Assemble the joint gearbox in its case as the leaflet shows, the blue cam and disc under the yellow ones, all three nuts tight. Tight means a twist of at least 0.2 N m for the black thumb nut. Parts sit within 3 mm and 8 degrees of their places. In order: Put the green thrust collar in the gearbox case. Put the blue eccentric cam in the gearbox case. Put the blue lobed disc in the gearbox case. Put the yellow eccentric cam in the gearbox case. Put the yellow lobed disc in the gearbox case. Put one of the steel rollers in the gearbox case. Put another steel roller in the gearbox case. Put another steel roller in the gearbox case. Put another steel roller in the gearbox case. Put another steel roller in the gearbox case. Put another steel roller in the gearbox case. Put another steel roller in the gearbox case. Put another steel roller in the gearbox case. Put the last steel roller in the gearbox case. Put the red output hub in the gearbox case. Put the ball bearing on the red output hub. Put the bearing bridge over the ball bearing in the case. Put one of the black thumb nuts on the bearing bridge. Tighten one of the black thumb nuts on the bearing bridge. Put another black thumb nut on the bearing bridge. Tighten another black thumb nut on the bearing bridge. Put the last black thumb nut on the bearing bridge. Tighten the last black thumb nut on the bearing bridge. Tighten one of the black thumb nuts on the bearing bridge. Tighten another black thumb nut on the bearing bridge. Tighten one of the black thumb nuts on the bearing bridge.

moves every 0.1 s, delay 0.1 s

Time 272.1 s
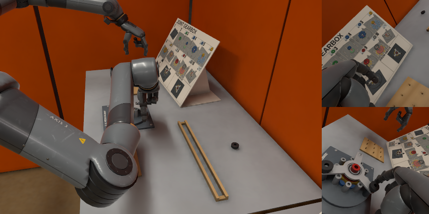C531 R491619446502600500507500600065t517494623i529606623m506544575r487540567e481584333 L476596532500600500400500505045t516496624i527412625m506456575r487459567e369532509

R506500495i498485504 L500499499
R505500494i498485504
R503500493i499486503 L499499499
R502500492i499487502
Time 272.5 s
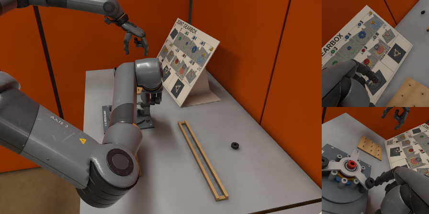C531 R494619444502600500509500600060t517494623i528596626m506544575r487540567e481583332 L476596532500600500400500505045t516496624i527412625m506456575r487459567e369532509

R500499493i499492501
R499499495i500501500
R498499496i501508499 L500500501
R497500496i501509498
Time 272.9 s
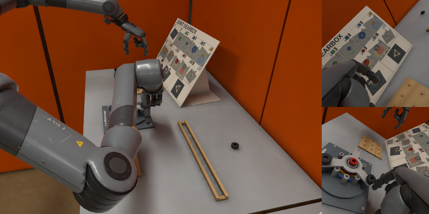C531 R494619442502600500508500600058t517494623i528592626m506544575r487540567e481583330 L476596532500600500400500505045t516496624i527412625m506456575r487459567e369532509

R495500496
R493500497i500505499
R492499498
R490499500i500504499 L498500500
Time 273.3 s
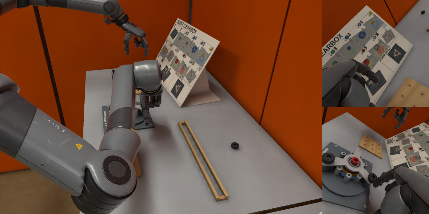C531 R493619440502600499509500600060t517494623i528596625m506544575r487540567e480583328 L477596532500600500400500505045t516496624i527412625m506456575r487459567e369532509

R490499502i500505499
R490500503i501507499
R491500503
R492500504i501510497
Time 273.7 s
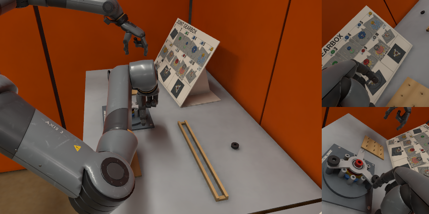C531 R490619440502600499509501600059t517494623i528594627m506544575r487540567e480584328 L476596532500600501400500505045t516496624i527412625m506456575r487459567e369532509

R492500505i501511497 L501500500
R493500505i501513496
R493500506i501515496
R494500508i502516496
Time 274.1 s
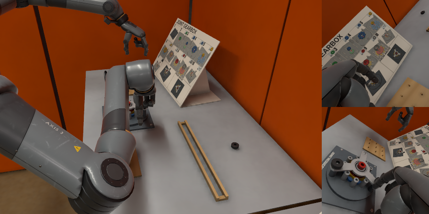C531 R487619440502600499508501600058t517494623i528592626m506544575r487540567e479585328 L476596532500600501400500505045t516496624i527412625m506456575r487459567e369532509

R497500509i502517495 L500501502
R501500509i502515496
R503500507
R505500505
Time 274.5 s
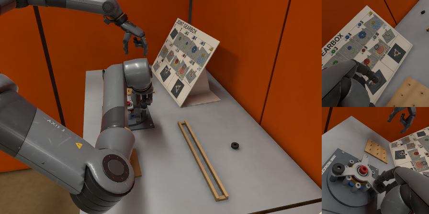C531 R486619444502600499507501600067t517494623i529610622m506544575r487540567e480585331 L476596533500600500400500505045t516496624i527412625m506456575r487459567e369532509

R505501503i499494502
R504501503i499490503 L500500499
R505500502i499489503
R507501500i499489503
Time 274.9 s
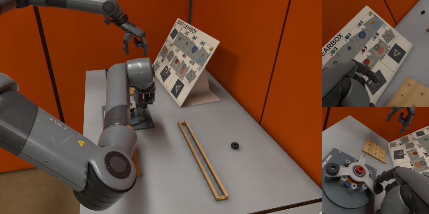C531 R487619445502600500507500600065t517494623i529606623m506544575r487540567e480585333 L476596532500600500400500505045t516496624i527412625m506456575r487459567e369532509

R508501499i499489503
R509501498i499488503
R509501497i499487503
R509500496i499486503
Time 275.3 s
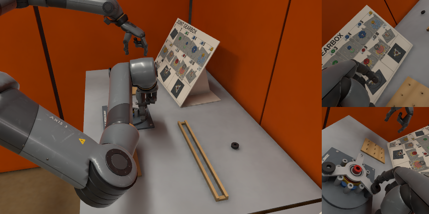C531 R490619446502600500507500600064t517494623i529605623m506544575r487540567e481584333 L476596533500600500400500505045t516496624i527412625m506456575r487459567e369532509

R508500495i498485503
R507500494i498484504
R505500493i498483503
R503500493i498484503 L499498499
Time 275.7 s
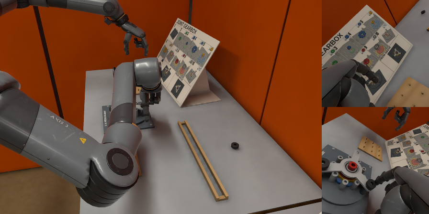C531 R493619445502600500509500600062t517494623i528600625m506544575r487540567e481584332 L477596532500600500400500505045t516496624i527412625m506456575r487459567e369532509

R501500493
R500500494
R499499495i500498500
R498499495i501508499 L499500501
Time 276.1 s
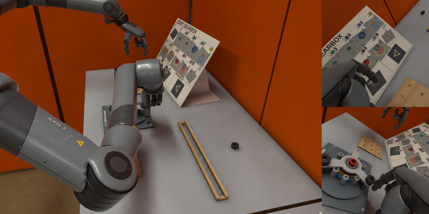C531 R494619442502600500508500600055t517494623i527587627m506544575r487540567e481583330 L476596532500600500400500505045t516496624i527412625m506456575r487459567e369532509

Ri501511498
R500500498i501510498
Ri501507499
Ri501506499
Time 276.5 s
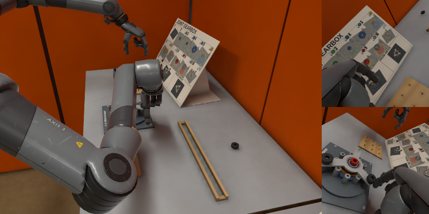C531 R494619441502600499508500600060t517494623i528596626m506544575r487540567e481583329 L476596532500600501400500505045t516496624i527412625m506456575r487459567e369532509

hold
R498499500i500505499 L500500499
R496499499i501506498
R493499498 L500500500
R491499498
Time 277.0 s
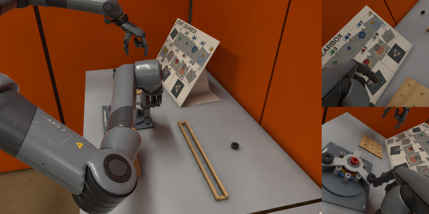C531 R493619440502600499509501600062t517494623i528599625m506544575r487540567e481583329 L476596532500600500400500505045t516496624i527412625m506456575r487459567e369532509

R489499500
R487498501i500502500
R485498501
R484498502i500501500
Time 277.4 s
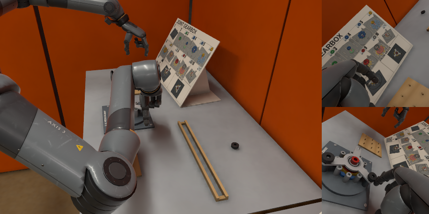C531 R493619440503600499512501599062t517494623i529601624m506544575r487540567e480584328 L477596532500600500400500505045t516496624i527412625m506456575r487459567e369532509

R482498503i500501500
R498498500500500500500i500501500
R499499500500499500500
hold
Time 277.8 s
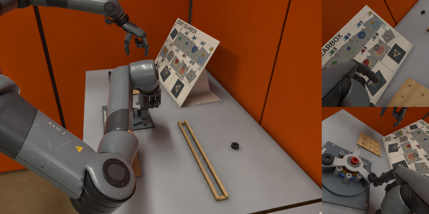C531 R493619440503600499515501599062t517494623i528600625m506544575r487540567e480584328 L477596532500600500400500505045t516496624i527412625m506456575r487459567e369532509

Ri500499500
R498500500 L502500499
R498500499 L501500499
R499500498t500505500i500497500
